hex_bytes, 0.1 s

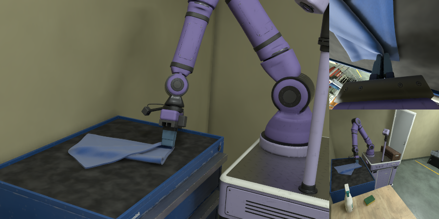R 31 491 1324, -11 94 -32, 32 34 88, 4. Camera 1481, 1 28 96, 100 -4 0

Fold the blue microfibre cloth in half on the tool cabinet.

8037F67F58007F47E6CB2
